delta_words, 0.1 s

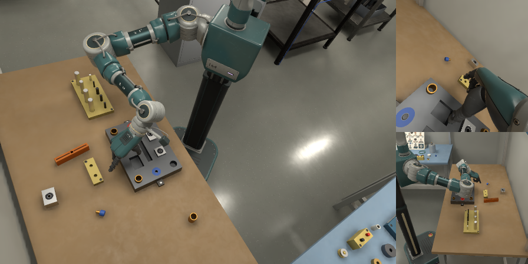R -70 885 442, 0 100 -1, -75 -1 -66, 70, tips 15 -11 123, 16 105 124, 6 42 76, -10 41 62, -22 40 56. Base. Camera 980, 18 81 55, 98 -21 0

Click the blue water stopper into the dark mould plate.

R up 1 tipaway 0 close 3t500507501i500498501m500502498r500499504l501499503 B500500500
